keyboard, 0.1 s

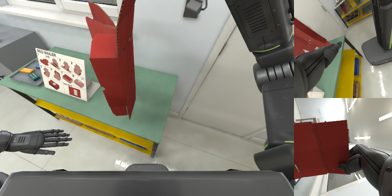R -23 56 386, -47 57 68, -81 -58 -7, 0, tips 12 33 104, 17 42 105, 3 43 105, -11 42 100, -23 40 91. L -390 462 85, -7 100 -2, -95 -7 -31, 25, tips 47 -87 62, 23 -120 81, 4 -129 86, -15 -121 82, -33 -103 72. Base. Head 0 54. Camera 1453, 0 81 58, 100 0 0

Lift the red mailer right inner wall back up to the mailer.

R> a15 f1 s1 q2 ring 0 -1 -1 little 1 1 0 L> x1
